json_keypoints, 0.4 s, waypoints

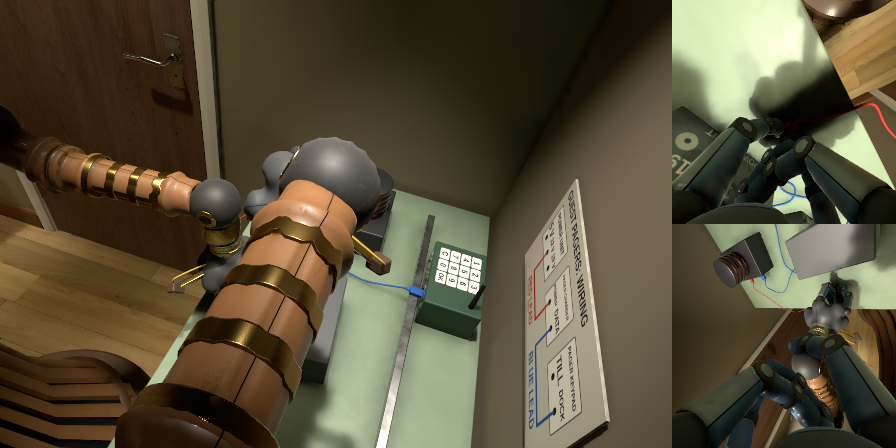R 544 -241 375, 24 62 -75, -95 31 -4, 0, tips 0 35 114, 23 0 179, 0 -7 139, -22 0 179. L 503 -137 20, 11 -8 -99, -79 60 -14, 0, tips 0 -35 115, 13 0 179, 0 7 139, -14 0 179. Base. Camera 317 -643 832, 42 55 -72, 86 -49 13
{"right": {"points": [515.5, -315.8, 464.9, 553.2, -244.6, 375.4, 534.3, -238.4, 374.6], "thumb": [0.0, 34.6, 114.5], "index": [22.5, 0.0, 179.0], "middle": [0.0, -7.0, 139.5], "ring": [-22.2, 0.1, 179.1]}, "left": {"points": [489.4, -127.1, 138.7, 494.8, -131.0, 18.5, 510.6, -142.9, 21.2], "thumb": [0.0, -35.0, 114.7], "index": [12.9, -0.3, 178.9], "middle": [0.0, 7.4, 139.1], "ring": [-14.1, -0.1, 179.5]}, "base": [0.0, 0.0, 0.000]}

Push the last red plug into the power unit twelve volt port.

{"right": {"points": [517.5, -312.3, 462.9, 555.2, -241.2, 373.4, 536.2, -234.9, 372.6], "thumb": [0.0, 34.6, 121.0], "index": [22.6, 0.0, 179.0], "middle": [0.0, -13.1, 130.0], "ring": [-21.9, 1.0, 179.1]}, "left": {"points": [489.7, -126.7, 146.7, 494.7, -131.0, 26.5, 510.6, -142.9, 29.2], "thumb": [0.0, -34.4, 121.4], "index": [4.5, -0.2, 174.6], "middle": [0.0, 13.1, 130.0], "ring": [-5.5, -0.8, 175.2]}, "base": [-0.1, -0.1, 0.000]}
